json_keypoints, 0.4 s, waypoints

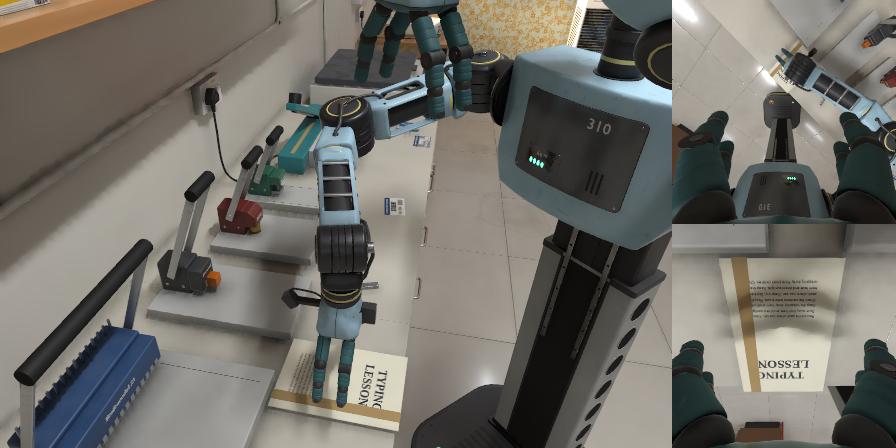R 505 -62 63, 0 0 -100, -70 -71 0, 112, tips 19 -85 120, 19 85 120, -19 85 120, -19 -85 120. L 445 -19 513, 0 0 -100, 0 -100 0, 112, tips 19 66 131, 19 -66 131, -19 -66 131, -19 66 131. Camera 804 395 690, -45 -70 -56, -84 54 0
{"right": {"points": [505.3, -62.4, 182.8, 551.5, -15.4, 62.8, 458.8, -108.9, 62.8], "thumb": [18.6, -85.3, 119.9], "index": [18.6, 85.5, 120.1], "middle": [-18.6, 85.4, 120.1], "ring": [-18.6, -85.3, 120.1]}, "left": {"points": [445.2, -19.4, 633.3, 445.0, -85.1, 513.3, 445.1, 46.6, 513.4], "thumb": [18.6, 66.1, 131.0], "index": [18.6, -66.1, 131.0], "middle": [-18.6, -66.1, 131.0], "ring": [-18.6, 66.1, 131.0]}}

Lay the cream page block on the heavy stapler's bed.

{"right": {"points": [507.9, -60.9, 142.3, 554.0, -13.9, 22.3, 461.4, -107.4, 22.3], "thumb": [18.6, -85.4, 119.9], "index": [18.6, 86.0, 119.8], "middle": [-18.6, 86.0, 119.8]}, "left": {"points": [445.0, -19.3, 633.4, 444.9, -85.1, 513.4, 444.9, 46.6, 513.3]}}
